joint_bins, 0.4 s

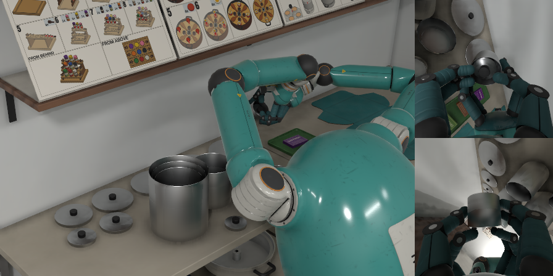R joints 35 100 -4 118 -38 35 -10, 505 -210 209, 41 80 -43, -73 0 -69, 51, tips 0 -35 145, 12 34 146, -12 34 147. L joints 147 11 -83 79 -101 90 80, 485 -203 227, 64 2 -77, 73 -35 59, 28, tips 0 23 129, 12 -22 131, -12 -22 130. Torso joints 368. Base. Camera -751 1185 1110, 64 -60 -47, -68 -73 1

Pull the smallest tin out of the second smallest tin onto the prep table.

99 123 174 134 121 112 108 74 128 128 128 128 128 128 128 128 128 145 129 119 146 104 134 148 57 128 128 128 128 128 128 128 128 128 128 128 128 128
